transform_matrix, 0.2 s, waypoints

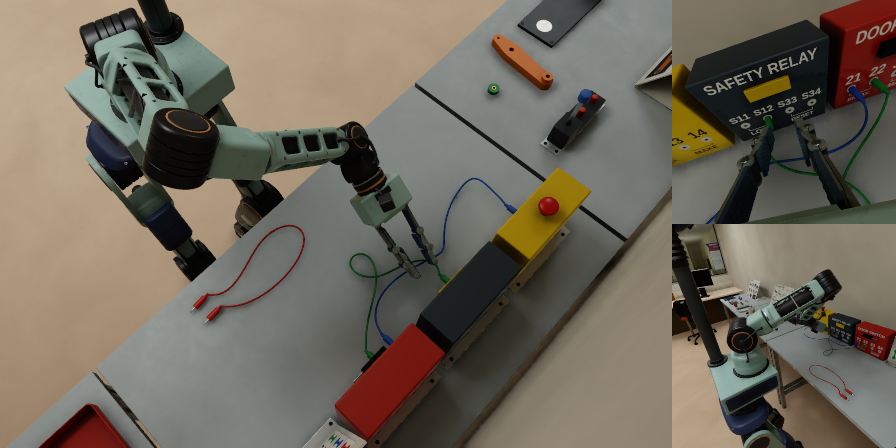R 651 142 102, 80 -10 -59, -13 -99 0, 34. Base. Camera 823 -237 1174, -30 28 -91, 73 69 -3
matrix: 0.588 -0.127 0.799 0.651 -0.077 -0.992 -0.100 0.142 0.805 -0.003 -0.593 0.102; gripper: 0.034
base: 0.000 0.000 0.000

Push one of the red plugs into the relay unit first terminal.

matrix: 0.568 -0.315 0.760 0.607 -0.181 -0.949 -0.258 0.104 0.803 0.009 -0.596 0.113; gripper: 0.033
